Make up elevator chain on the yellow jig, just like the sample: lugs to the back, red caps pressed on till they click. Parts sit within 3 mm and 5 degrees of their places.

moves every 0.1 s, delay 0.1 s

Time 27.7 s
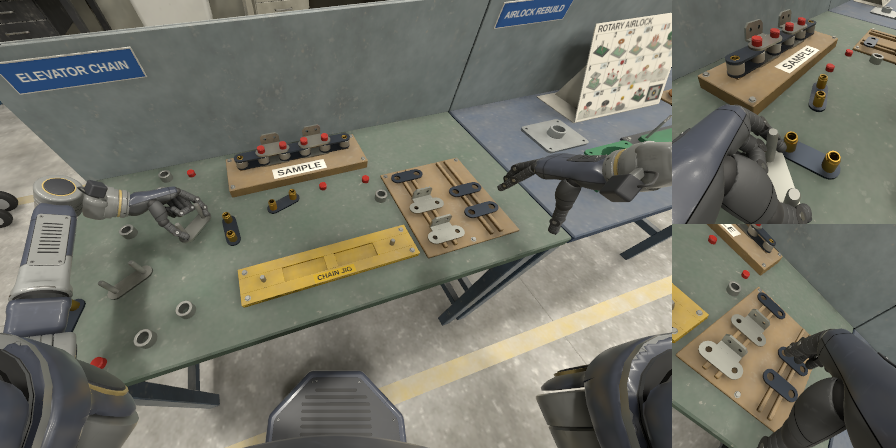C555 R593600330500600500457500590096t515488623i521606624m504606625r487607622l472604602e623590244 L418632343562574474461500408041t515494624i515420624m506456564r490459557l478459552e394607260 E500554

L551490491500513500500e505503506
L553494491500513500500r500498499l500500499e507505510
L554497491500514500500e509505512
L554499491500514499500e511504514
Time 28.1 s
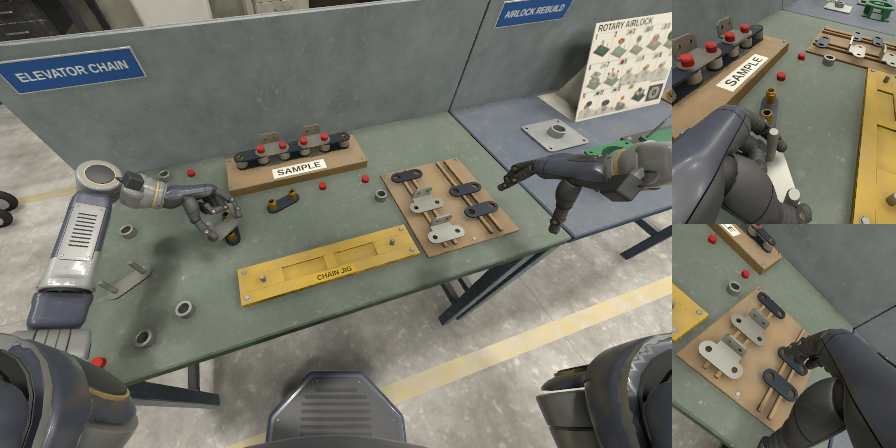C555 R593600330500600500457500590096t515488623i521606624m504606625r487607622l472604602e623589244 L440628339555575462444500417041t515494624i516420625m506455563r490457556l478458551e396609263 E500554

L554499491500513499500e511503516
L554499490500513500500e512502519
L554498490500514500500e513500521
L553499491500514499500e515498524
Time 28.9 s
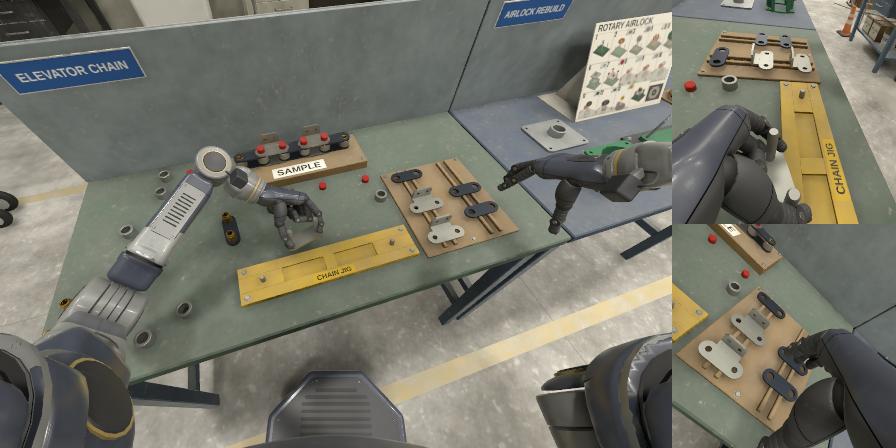C555 R593600330500600500457500590096t515488623i521606624m504606625r487607622l472604602e622590244 L487628331535574443415500448041t515494624i516420624m506455563r490457556l478458551e408609281 E500554

L552503490501513499500e529494528
L546506491501512500500t503480499e529494525
L538510493500509500500e527495519
L525512495500506499500
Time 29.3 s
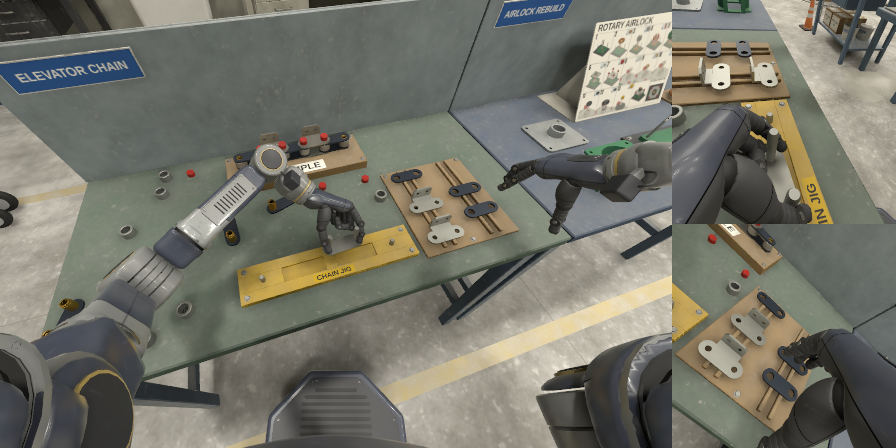C555 R593600330500600500457500590096t515488623i521606624m504606625r487607622l472604602e622589244 L508631327523574437406500465041t515494624i516420624m506455563r490457556l478458551e420606293 E500554

L513512497501503499500
L504509498
L500504499500500500500
hold
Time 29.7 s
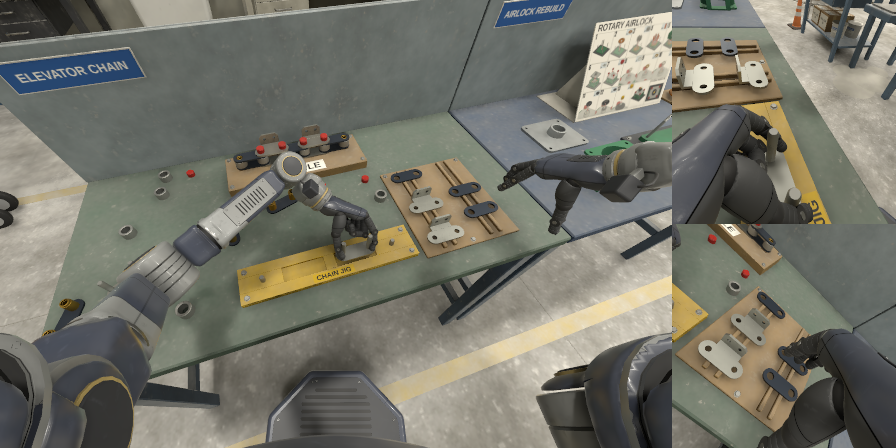C555 R593600330500600500457500590096t515488623i521606624m504606625r487607622l472604602e622590244 L514636326521574436405501470041t516494624i516421624m506455563r490457556l478458551e426607296 E500554

hold
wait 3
L498499499
hold
L498499499
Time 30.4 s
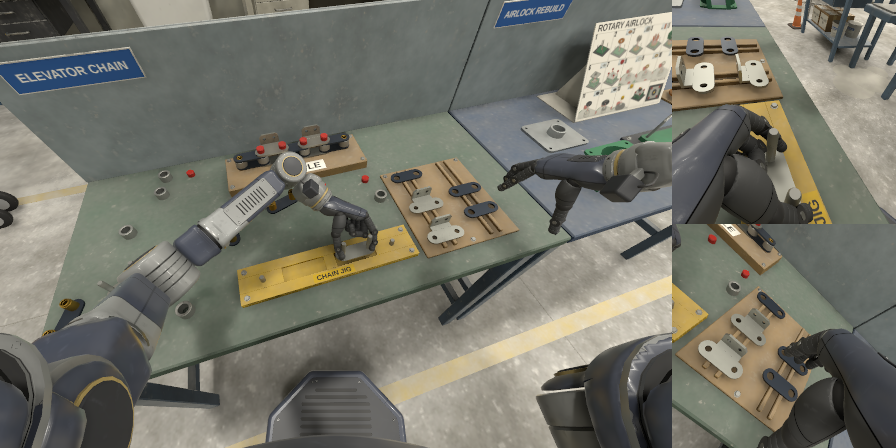C555 R593600330500600500457500590096t515488623i521606624m504606625r487607622l472604602e622590244 L514636326521574436405500470041t516494624i516421624m506455563r490457556l478458551e426607296 E500554

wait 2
L499499498
L500500498499500500500
L500503498
L499506499
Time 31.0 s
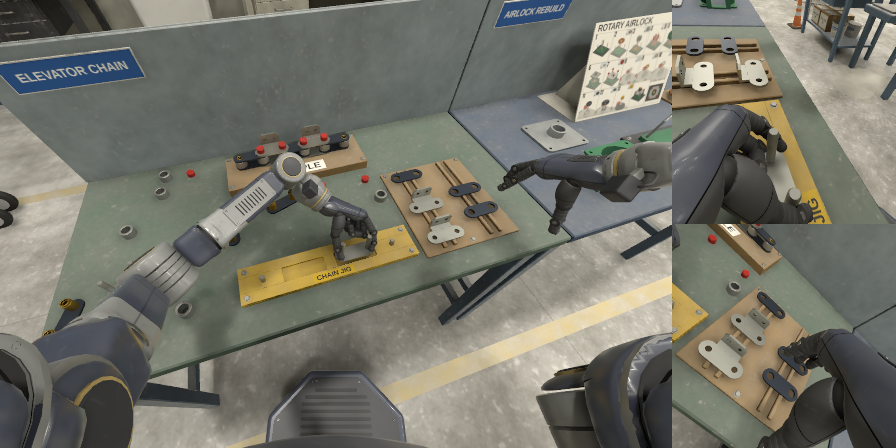C555 R593600330500600500457500590096t515488623i521606624m504606625r487607622l472604602e622590244 L514636326521574436405500469041t516494624i516421624m506455563r490457556l478458551e426607296 E500554

L499507499
L499505499
L499502499
hold
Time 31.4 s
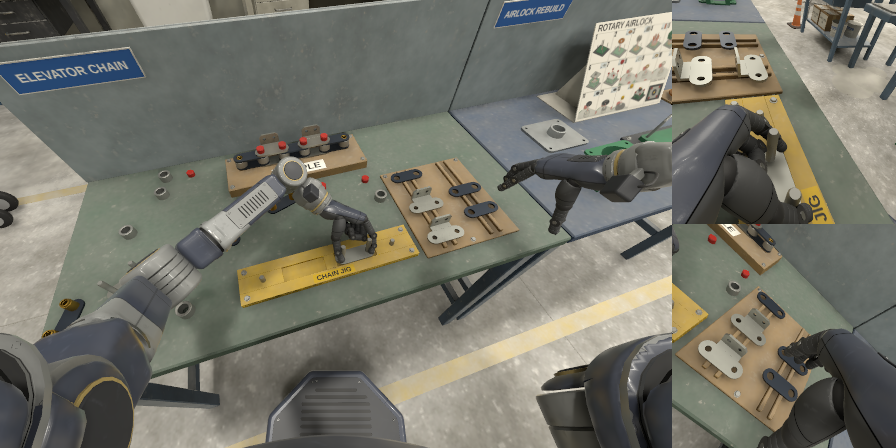C555 R593600330500600500457500590096t515488623i521606624m504606625r487607622l472604602e622590244 L514639326521573435405500470041t516494624i516421624m506455563r490457556l478458551e427608295 E500554

hold
L499500499t500485499i500513499
Lt500495500i500504500
Lt500501500i500499500
Lt500502500i500498500
Lt500503500i500498500
Lt500503500i500497500
L499499499t500511500i500484500m500501505r500502504l501501504
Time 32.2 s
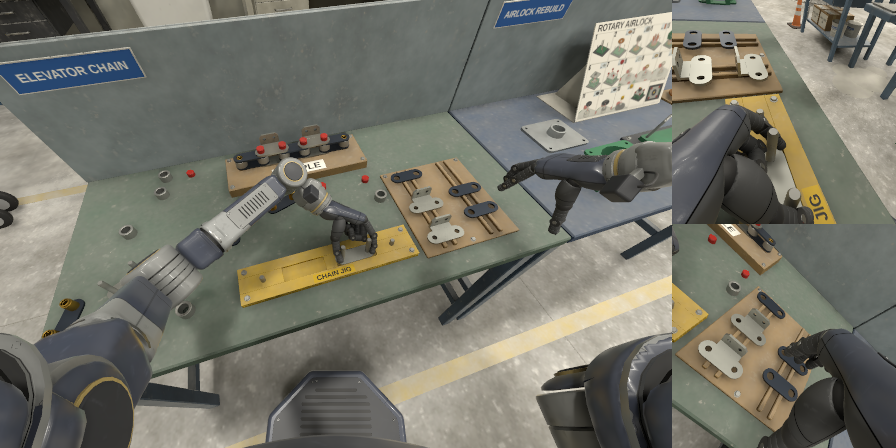C555 R593600330500600500457500590096t515488623i521606624m504606625r487607622l472604602e622590244 L514640326521573435405500470046t516497624i516417625m506455563r490457556l478458551e427608295 E500554

Lt500515499i500477499m500502507r500501503l500501503
Lt500510499i500484499m500501509r500502507l501502506
Lt500503500m500500506r500501504l500501503
Li500501500m500499504r500500504l500500503
